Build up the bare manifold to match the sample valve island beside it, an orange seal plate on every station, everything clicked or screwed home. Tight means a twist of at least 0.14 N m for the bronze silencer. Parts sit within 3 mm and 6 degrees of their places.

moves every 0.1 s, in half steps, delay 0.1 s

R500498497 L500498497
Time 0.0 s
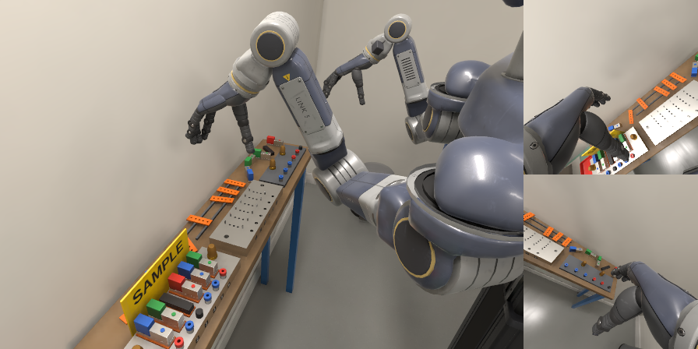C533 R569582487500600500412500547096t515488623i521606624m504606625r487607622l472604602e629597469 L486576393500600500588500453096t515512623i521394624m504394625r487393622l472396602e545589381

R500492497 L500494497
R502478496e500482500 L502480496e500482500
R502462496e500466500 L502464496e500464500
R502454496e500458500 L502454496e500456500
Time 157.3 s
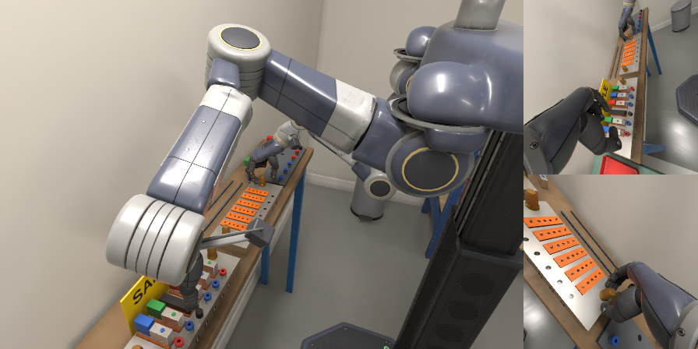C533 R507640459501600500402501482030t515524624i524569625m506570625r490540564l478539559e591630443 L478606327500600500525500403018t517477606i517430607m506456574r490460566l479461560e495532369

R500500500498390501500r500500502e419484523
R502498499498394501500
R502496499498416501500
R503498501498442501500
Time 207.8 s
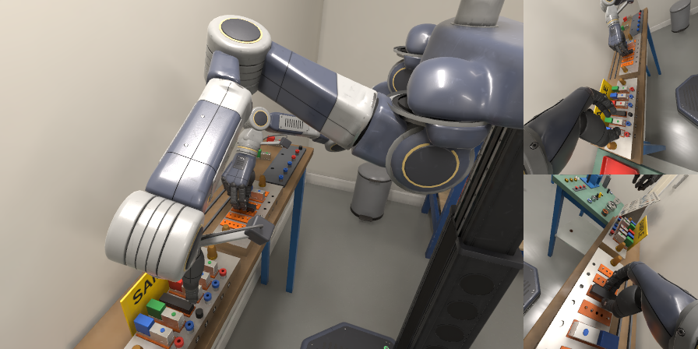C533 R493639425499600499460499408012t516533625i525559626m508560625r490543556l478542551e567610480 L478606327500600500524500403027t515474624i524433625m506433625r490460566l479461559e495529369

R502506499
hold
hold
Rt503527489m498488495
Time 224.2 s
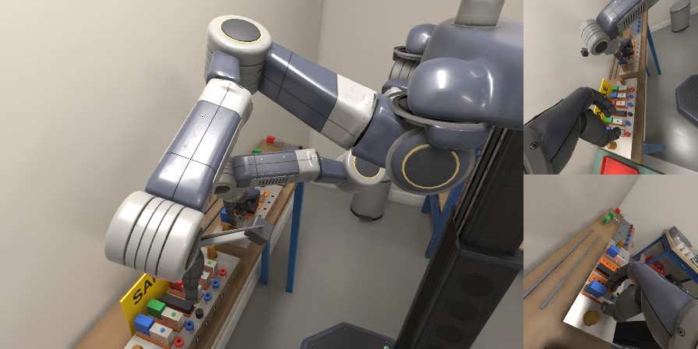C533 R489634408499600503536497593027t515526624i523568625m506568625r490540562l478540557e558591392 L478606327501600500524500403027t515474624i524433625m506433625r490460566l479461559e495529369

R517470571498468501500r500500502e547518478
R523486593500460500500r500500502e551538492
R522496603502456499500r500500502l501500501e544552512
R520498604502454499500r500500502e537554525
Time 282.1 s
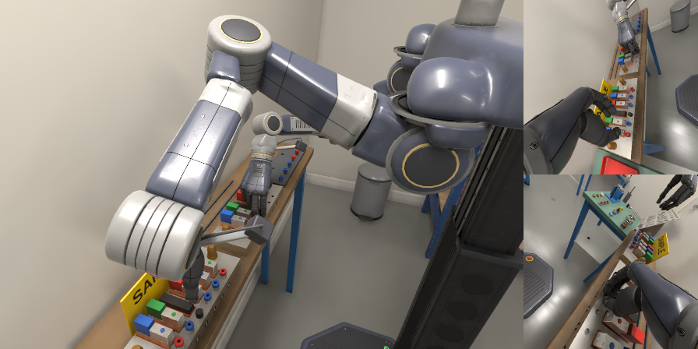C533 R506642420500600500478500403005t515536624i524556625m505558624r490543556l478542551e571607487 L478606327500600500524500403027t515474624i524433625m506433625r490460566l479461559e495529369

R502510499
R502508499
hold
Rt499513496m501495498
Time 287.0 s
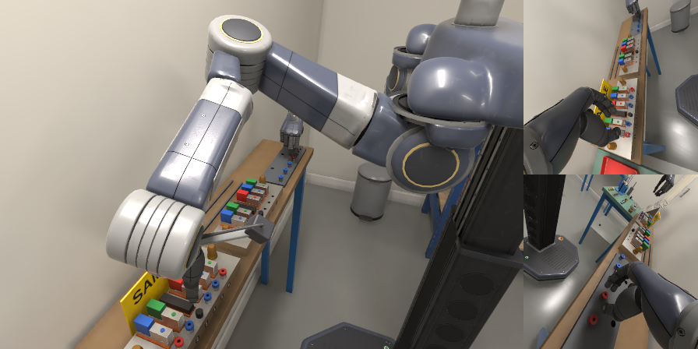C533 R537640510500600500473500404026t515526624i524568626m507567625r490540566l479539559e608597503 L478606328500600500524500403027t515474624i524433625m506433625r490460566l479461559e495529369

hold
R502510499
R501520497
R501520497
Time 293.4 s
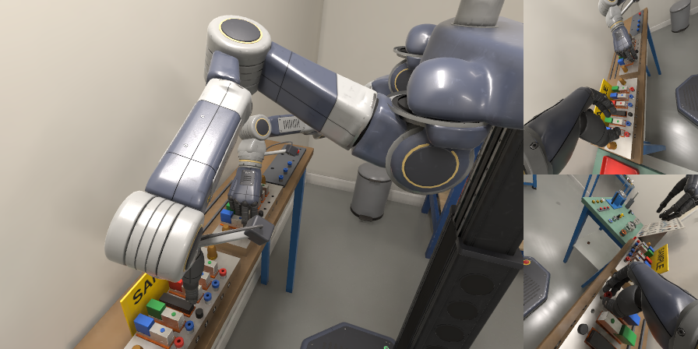C533 R499637404500600500484500401007t515535624i524556626m506557625r490543556l478542551e555600482 L478606327500600500524500403027t515474624i524433625m506433625r490460566l479461559e495529369

R503504501505500493500
R502506499
R502506499
R503506501
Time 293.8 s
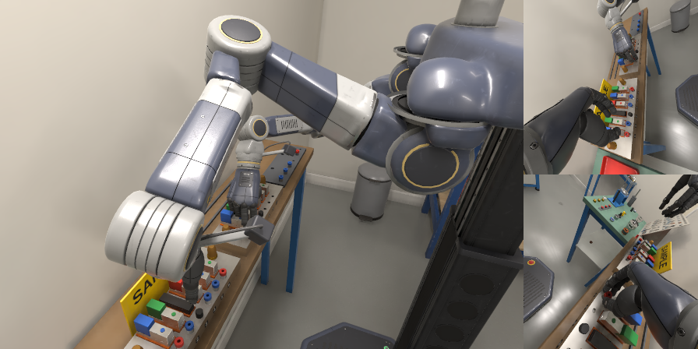C533 R499638404503600503484503401007t515535624i524556626m506557625r490543556l478542551e554599481 L478606327500600500524500403027t515474624i524433625m506433625r490460566l479461559e495529369

R503504501
R503502501
hold
hold
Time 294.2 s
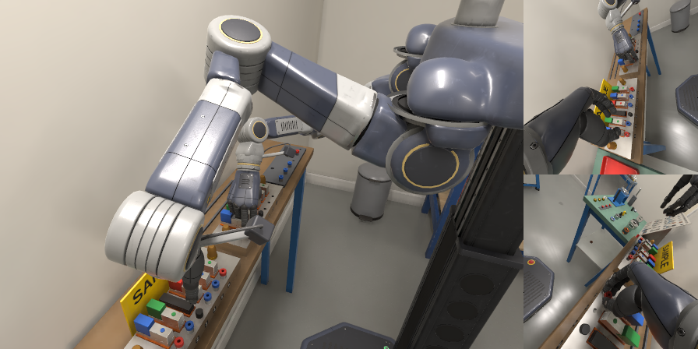C533 R499639404503600503484503401007t515535624i524556626m506557625r490543556l478542551e554600481 L478606327500600500524500403027t515474624i524433625m506433625r490460566l479461559e495529369

hold
R503504501
R504510500
R503512501
R503508501
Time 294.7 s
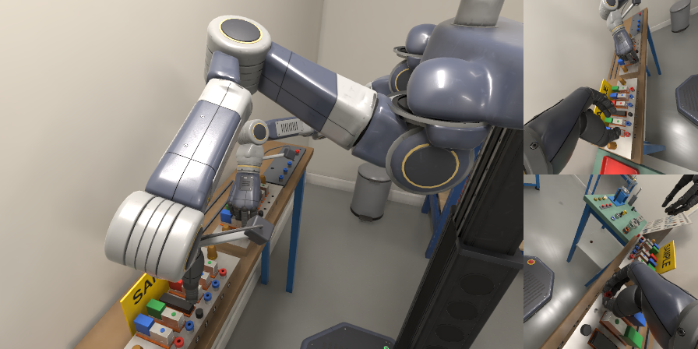C533 R499641404503600503484503401006t515535624i524556626m506557624r490543556l478542551e555600481 L478606327500600500524500403027t515474624i524433625m506433625r490460566l479461559e495529369

R503508501t500510497i498493497
Rt500512496m501495498
R504500500t501513496i498493497
R504494502
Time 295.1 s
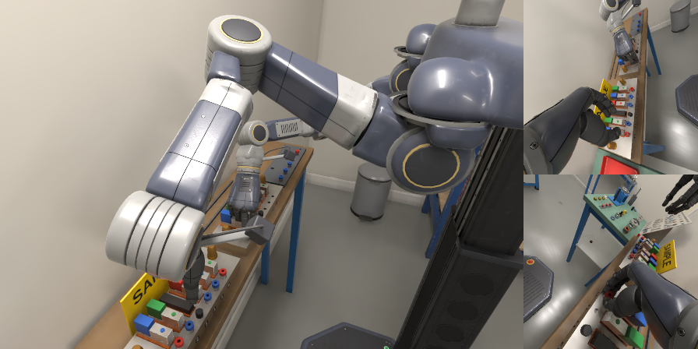C533 R499641404503600503484503401006t514535624i523556625m506557624r490543556l478542551e555601480 L478606327500600500524500403027t515474624i524433625m506433625r490460566l479461559e495529369

hold
R504496500
Rt501510497i499493498m499495498
Rt501509497i499494498m499496498
Rt501511497i499493498m499495498
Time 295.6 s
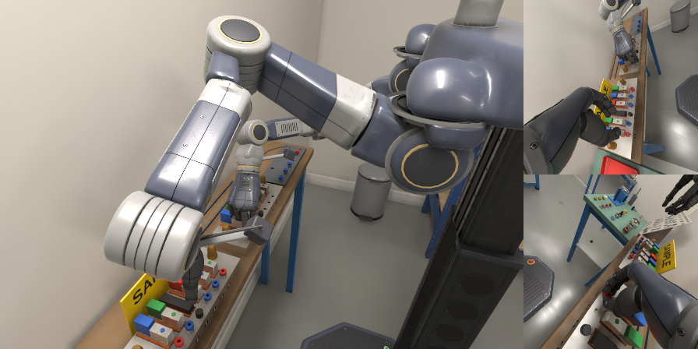C533 R499640404503600503484503401008t514534624i524556626m506558625r490543556l478542551e554600481 L478606327501600500524500403027t515474624i524433625m506433625r490460566l479461559e495529369

Rt501512496m500494497
Rt501510497i499494498m500495498
Rt500503499i499498499m500499499
R504500500t500499500i500501500m500501500
Rt500498500i500503500m500503500
Rt500497500i500504500m500504500
Rt500496500i500505500m500504500
Ri500503500m500503500
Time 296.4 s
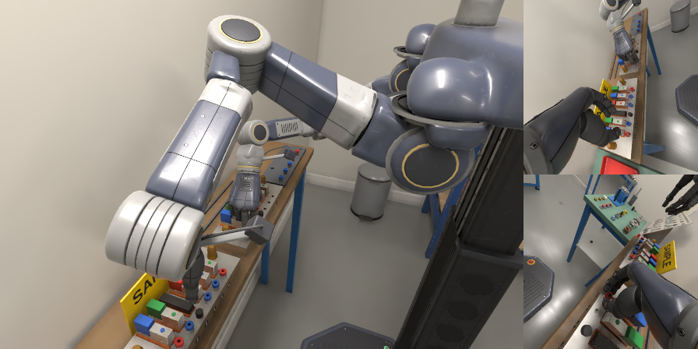C533 R500641404503600503484503401015t514531624i524560626m506562625r490543556l478542551e555601480 L478606327500600500524500403027t515474624i524433625m506433625r490460566l479461559e495529369

R500496500t501497500i500506500m500503500r500498504l500500502
R502476499t501496500i500507500m500505501r500499504l501498505
R506460506r500497504l500499503
R522462538500502500500r500499505l501498505e517490530
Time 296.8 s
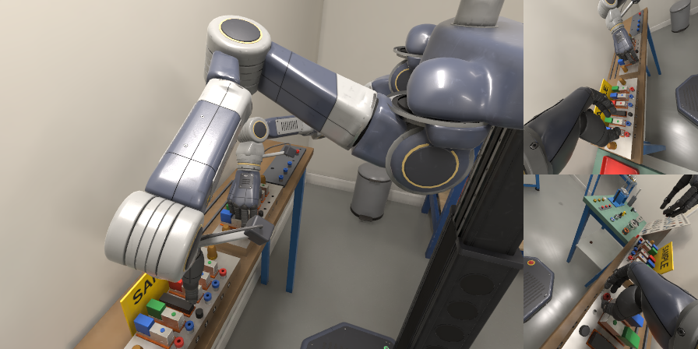C533 R500636404503600503484503401025t515527624i524567626m506567625r490541560l478540555e554599481 L478606327501600500524500403027t515474624i524433625m506433625r490460566l479461559e495529369

R537474573498504501500r500499505e550502547
R547488591498504501500r500501503e573514551
R552496595498504501500r500500502l500500502e580518544
R547498595500506500500e582516539
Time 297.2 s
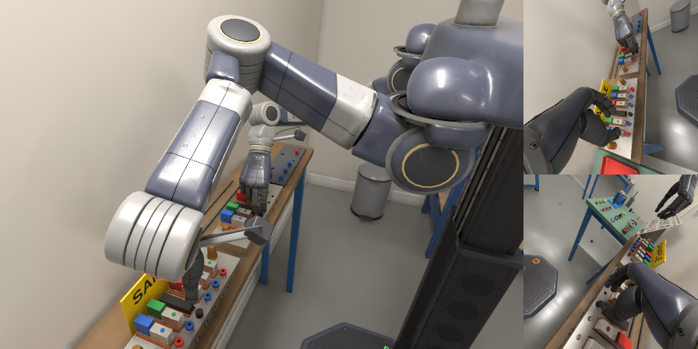C533 R509633422502600501481502402027t515526624i524568626m506567626r490540565l479539559e569601492 L478606328501600500524500403027t515474624i524433625m506433625r490460566l479461559e495529369

R541498596500506500500r500500501e580510531
R536498599500504500500r500500501e576506524
R534500600500504500500e569502520
R528500601500506500500e562498520
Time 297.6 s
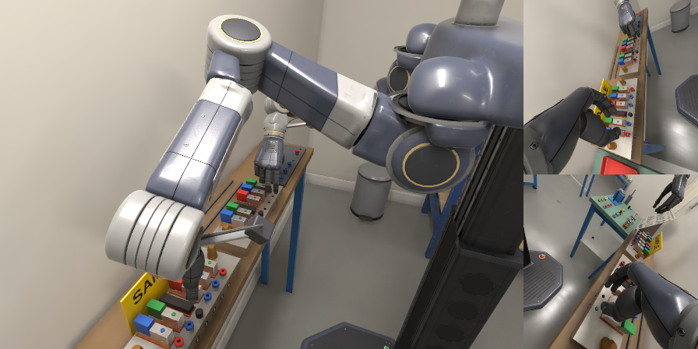C533 R517632444501600501477501403027t515526624i524568626m506567626r490540566l479539559e586604497 L478606327500600500524500403027t515474624i524433625m506433625r490460566l479461559e495529369

R524498603500506500500e553492516
R522500603501506502500e546490513
R519506598501504502500e538492510
R516518576500504500500e528498505
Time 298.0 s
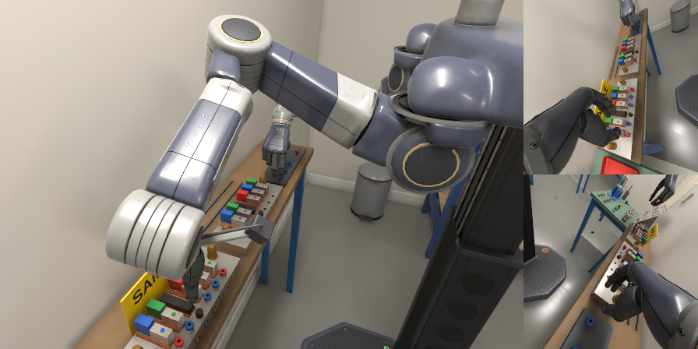C533 R521633466500600500472500404027t515526624i524568626m506567626r490540566l479539559e598602500 L478606328500600500524500403027t515474624i524433625m506433625r490460566l479461559e495529369

R514530552e520502498
R508534526e512506493
R503528505e503508494
R502516499e501506497
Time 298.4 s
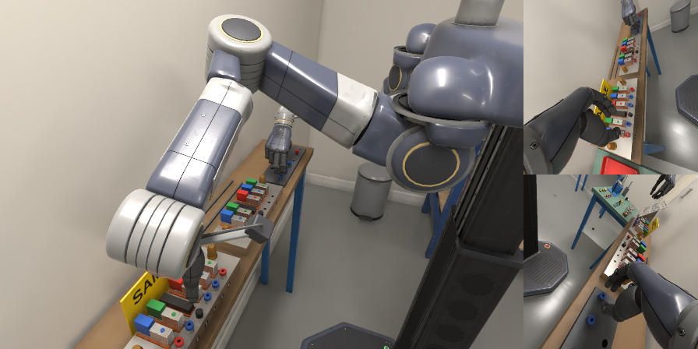C533 R523640473500600500471500404027t515526624i524568626m506567626r490540566l479539559e601604499 L478606328500600500524500403027t515474624i524433625m506433625r490460566l479461559e495529369

R502504499
hold
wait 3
R501498497
hold
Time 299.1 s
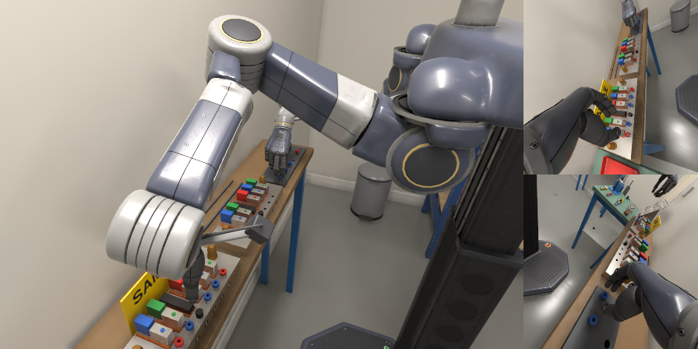C533 R523640474500600500471500404027t515526624i524568626m506567626r490540566l479539559e601604499 L478606328500600500524500403027t515474624i524433625m506433625r490460566l479461559e495529369

hold
hold
R501510497
R502520496
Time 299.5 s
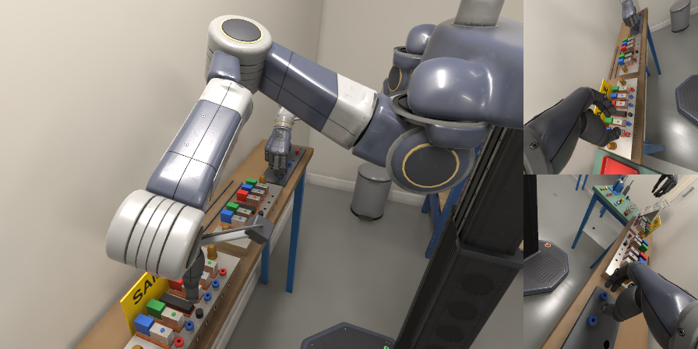C533 R522641473500600500471500404027t515526624i524568626m506567626r490540566l479539559e601604499 L478606328500600500524500403027t515474624i524433625m506433625r490460566l479461559e495529369

R502520496
R503516498
hold
R502502499
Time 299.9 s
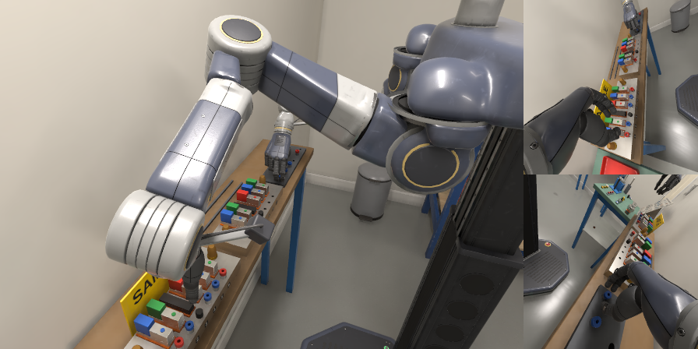C533 R523645473500600500471500404027t515526624i524568626m506567626r490540566l479539559e602606497 L478606328500600500524500403027t515474624i524433625m506433625r490460566l479461559e495529369

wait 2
Rt500504500i500495500m500495500
Rt500505500i500494500m500494500
Ri500494499m500494499
Rt500504500i500494499m500494499
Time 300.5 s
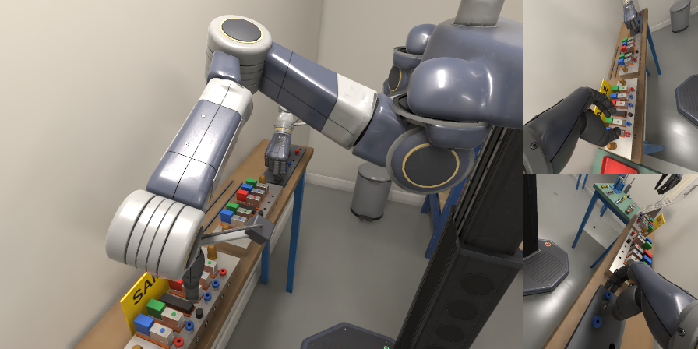C533 R523645473500600500471500404018t515529624i524563626m506563626r490540566l479539559e601606497 L478606328500600500524500403027t515474624i524433625m506433625r490460566l479461559e495529369

Rt500504500i500495500m500495500
Rt500504500m500496500
Rt500504500i500496500
Rt500499500i500494500m500501500
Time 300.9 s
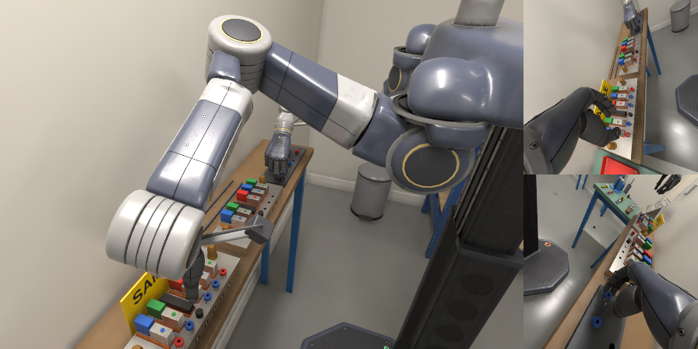C533 R523645473500600500471500404010t515533625i524558626m506558626r490540566l479539559e601606497 L478606328500600500524500403027t515474624i524433625m506433625r490460566l479461559e495529369

Rt500503499i499498499m500498499
Rt501509497i499497498m500495498r500500498l500500499
Rt501511497i499497498m500494498r500500497l501500497
Ri499496498
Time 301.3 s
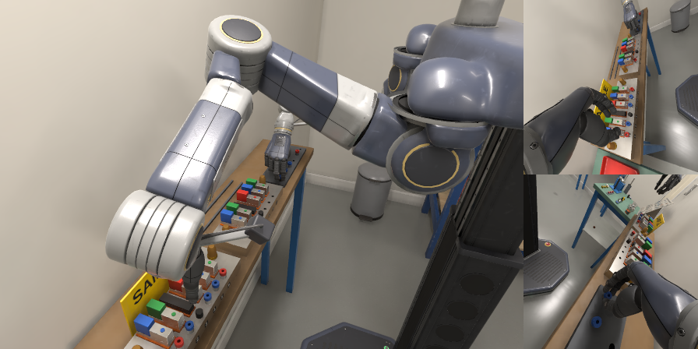C533 R523645473500600500471500404008t515534624i524557625m506557625r490540565l478539559e601606497 L478606328500600500524500403027t515474624i524433625m506433625r490460566l479461559e495529369

Ri499495498r500500497l501501497
Rr500500497
Rl500500498
Rt500509497r500500497l500500498
